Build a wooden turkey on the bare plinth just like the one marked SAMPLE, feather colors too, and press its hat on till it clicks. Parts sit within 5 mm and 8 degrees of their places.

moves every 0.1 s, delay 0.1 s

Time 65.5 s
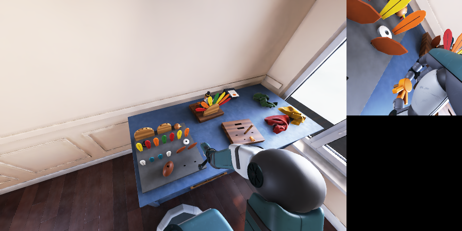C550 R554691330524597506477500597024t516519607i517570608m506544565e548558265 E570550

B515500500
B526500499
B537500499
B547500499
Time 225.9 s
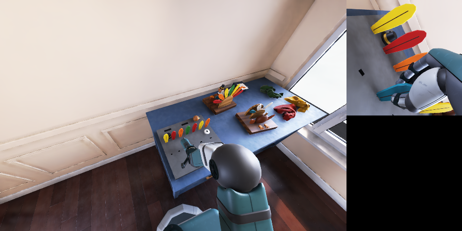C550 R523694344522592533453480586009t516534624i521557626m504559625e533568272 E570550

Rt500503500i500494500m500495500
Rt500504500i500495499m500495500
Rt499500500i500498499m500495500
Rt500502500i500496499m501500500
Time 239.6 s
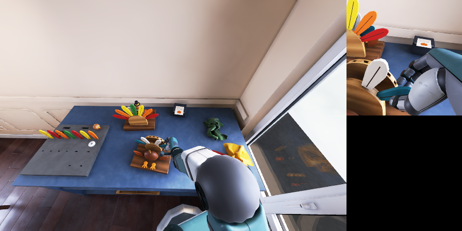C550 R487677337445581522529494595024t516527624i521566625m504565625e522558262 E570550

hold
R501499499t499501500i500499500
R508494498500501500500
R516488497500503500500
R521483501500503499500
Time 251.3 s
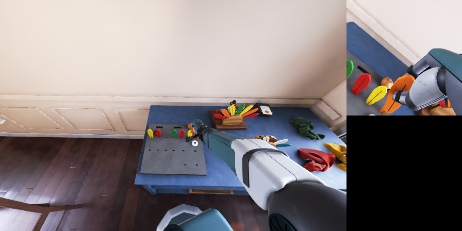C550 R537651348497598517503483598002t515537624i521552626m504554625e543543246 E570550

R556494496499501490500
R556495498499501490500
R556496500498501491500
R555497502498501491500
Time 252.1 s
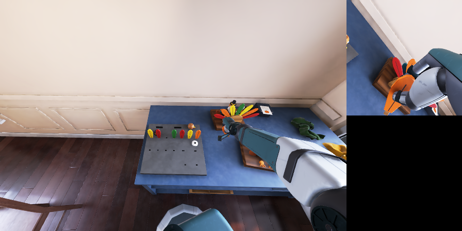C550 R584647349524596512501487599002t515537624i521552626m504554625e557545247 E570550

R555503505497501493500
R555506507497501493500
R555509509498501493500t502511497
R554511511498501494500
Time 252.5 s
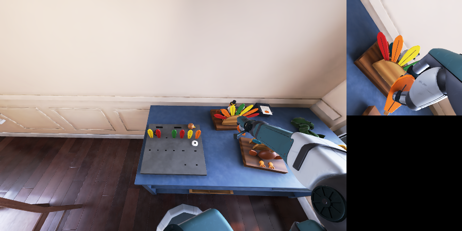C550 R608649352534594507502491600002t515537624i521552626m504554625e565552253 E570550

R551513512498501495500
R543515512499501495500
R534517510499500496500
R519511506
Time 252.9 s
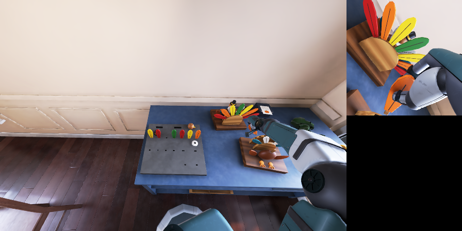C550 R628655356541591504503495600002t515537624i521553626m504554625e574562260 E570550

R506503502
hold
R500499499
R502501499501501500500
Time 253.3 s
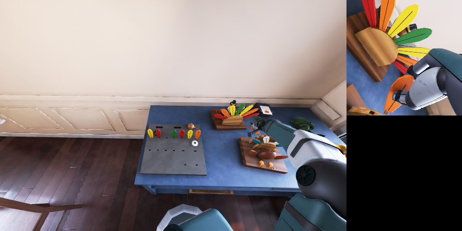C550 R631657358542591504502495600002t515537624i521553626m504554625e575563261 E570550

R507505497503504502500
R511509494505507503500
R509507495
R504503498501502501500
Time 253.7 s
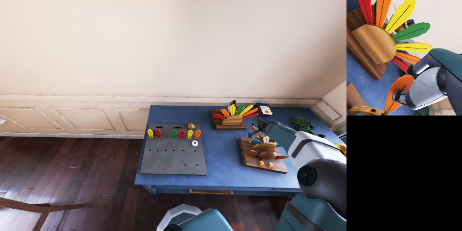C550 R634659356540592505509490599002t515537624i521553626m504554625e577564261 E570550

R500500500
hold
hold
R500500501
hold
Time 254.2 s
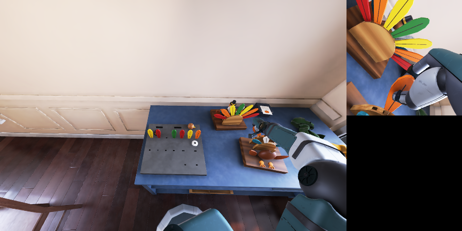C550 R635660356540592505510490599002t515537624i521553626m504554625e577564261 E570550

R500501500
hold
R502502499
R503503500
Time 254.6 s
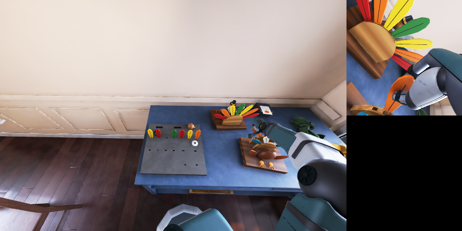C550 R635660356540592505510490599002t515537624i521553626m504554625e577565261 E570550

R503503500
R502502500
hold
R503502499500501500500
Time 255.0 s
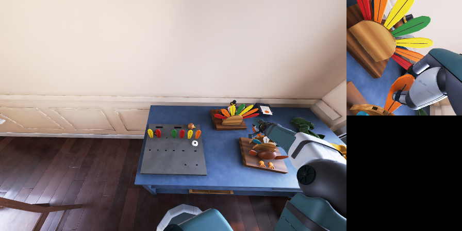C550 R636661356540592505510490599002t515537624i521553626m504554625e578565262 E570550

hold
hold
R498499500500500500500
R495496500
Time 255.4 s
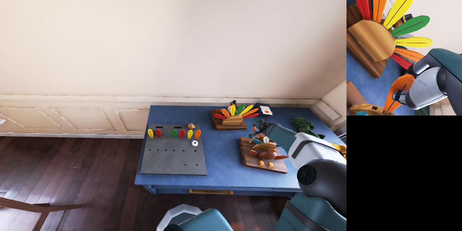C550 R636660356540592505510490599002t515537624i521553626m504554625e578565261 E570550

R496496501
R498497500500500500500
R499499501
R499500501
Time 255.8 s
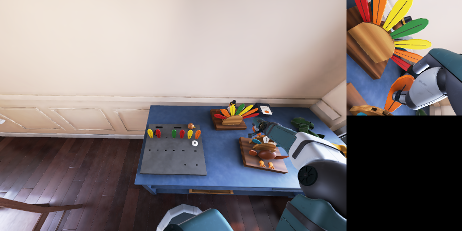C550 R634659356539592506510490599002t515537624i521553626m504554625e577564261 E570550

R499500500
hold
R501501500
R502502501499500500500
R502503501498499500500
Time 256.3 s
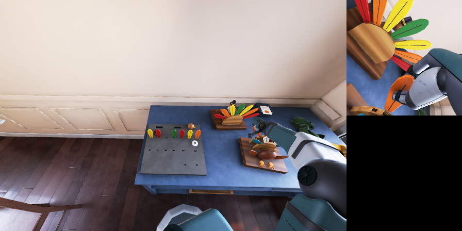C550 R634660357539592505510490599002t515537624i521553626m504554625e577565261 E570550

R503503500
R503503499500500500500
R503503499
R503503499
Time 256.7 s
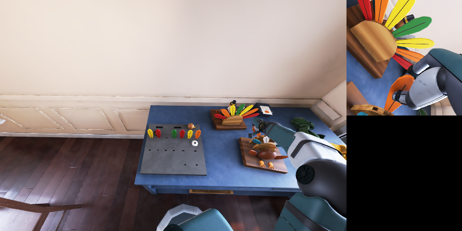C550 R635661357539592504510491599002t515537624i521553626m504554625e578566262 E570550

R502502500500500500500
hold
hold
R503503499
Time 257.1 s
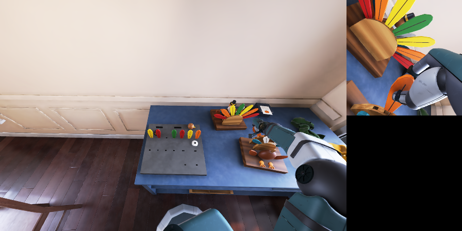C550 R636662357539592504510491599002t515537624i521553626m504554625e578566262 E570550

R505505499499501500500
R506507499
R506507500
Rt502511496m500498499
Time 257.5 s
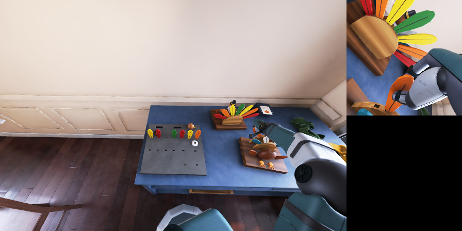C550 R638664356539592503511492599002t515537624i521553626m504554625e580568263 E570550

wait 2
R501501499
Rt501508498i499494498m500498500
Rt500503499i500498499m500499500
Rt500499500i500501500m500501500
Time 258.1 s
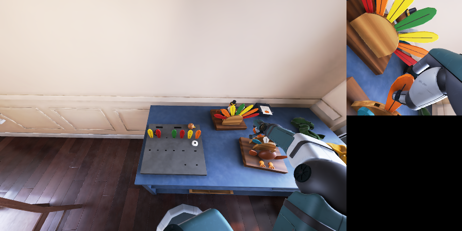C550 R639664356539592503511492599003t516537624i521554626m504555625e580569263 E570550

Rt500497500i500503500m500503500
Rt500495500i500505500m500505500
Rt500490500i500513500m500510500
Rt500494500i500510499m500508500
hold
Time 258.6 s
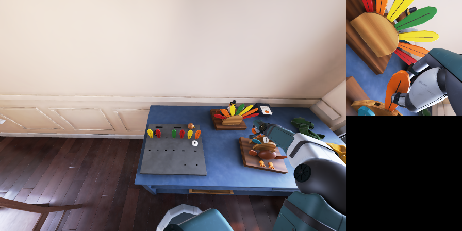C550 R639665356539592503511492599018t516530624i521562626m504562625e580569263 E570550

Ri500501500
hold
R498498501
R492492502500499500500
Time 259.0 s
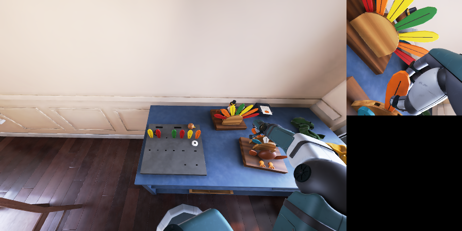C550 R638664356539592503511492599022t516528624i521566626m504565625e580569263 E570550

R485486502500498500500
R482482502500497500500
R478481503500497500500
R467484504501497502500
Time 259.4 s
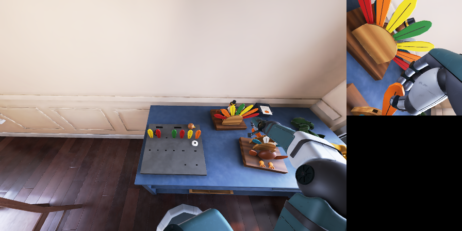C550 R631658358539592505507492599022t516528624i521565626m504565625e575563261 E570550

R454489503502497503500
R448493502503497504500
R448497501503498505500
R448501502504499507500
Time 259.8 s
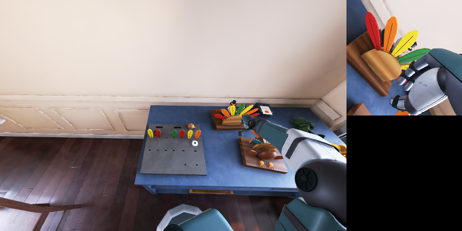C550 R610654359534594510503488599022t516528624i521565626m504565625e567556258 E570550

R447503503504499507500
R445503505504499508500
R445503507504499509500
R445504506504500509500
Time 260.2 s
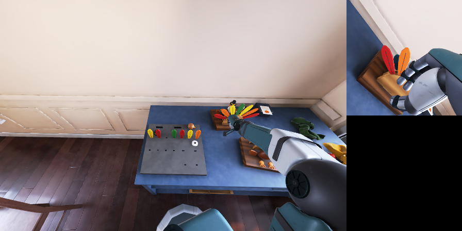C550 R587656361523596516504482598022t516528624i521565626m504565625e559554258 E570550

R445504504503500510500
R446502502503500510500
R447500501504500510500
R445500502504500510500
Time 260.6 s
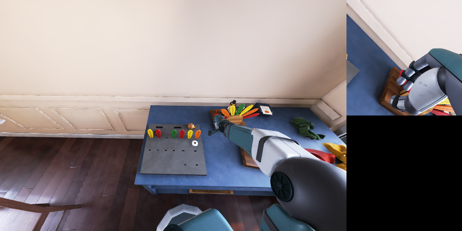C550 R564657362509597521507478597022t516528624i521565626m504565625e551552258 E570550

R443501504503500511500
R444503503502500511500
R446505502502500511500
R445507502502500511500
